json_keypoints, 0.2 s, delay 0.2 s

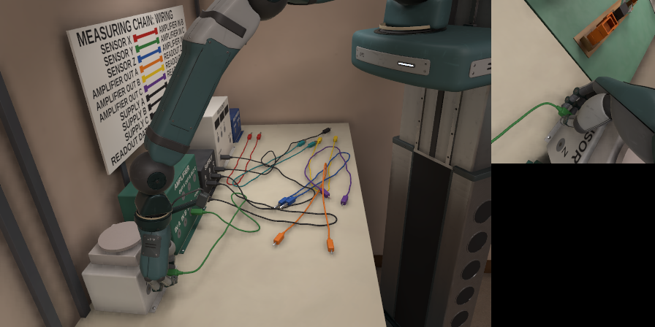R 644 33 49, -14 -51 -85, 49 71 -51, 7, tips 18 35 124, 30 56 125, 10 58 126. Base. Camera 654 651 567, -28 -85 -44, -93 35 -9
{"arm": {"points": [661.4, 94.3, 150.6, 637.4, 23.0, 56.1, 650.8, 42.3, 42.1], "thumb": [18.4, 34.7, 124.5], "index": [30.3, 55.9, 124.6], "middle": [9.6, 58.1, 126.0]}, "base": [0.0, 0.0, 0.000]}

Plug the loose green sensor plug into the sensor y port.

{"arm": {"points": [677.5, 87.2, 152.8, 655.7, 18.5, 56.3, 665.5, 32.7, 46.1], "thumb": [20.0, 71.9, 104.4], "index": [20.4, 41.3, 117.7], "middle": [4.5, 38.3, 115.1]}}
